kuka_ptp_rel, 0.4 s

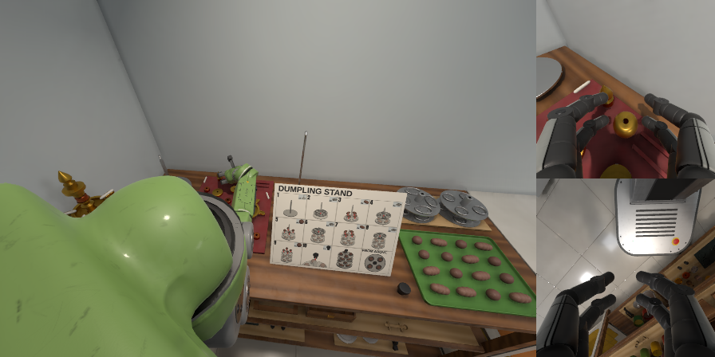R joints -10 -56 28 113 148 102 69, 192 -176 705, 0 0 -100, 0 100 0, 29, tips 18 -23 147, 18 23 146, -18 23 146, -18 -23 147. L joints 49 18 36 36 -24 -54 154, 443 791 864, 11 81 -57, 99 -13 0, 50, tips 18 33 146, 18 -32 146, -18 -32 146, -18 32 146. Torso joints 692. Base. Head 50 42. Camera 85 66 1545, 48 57 -67, 77 -64 0

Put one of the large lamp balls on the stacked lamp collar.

R: PTP_REL {A1 0.07, A2 0.00, A3 0.00, A4 -0.01, A5 0.02, A6 -0.01, A7 -0.07}
L: PTP_REL {A1 0.01, A2 1.31, A3 -2.66, A4 -1.09, A5 -2.22, A6 2.26, A7 1.52}
L: GRIP(54.4)
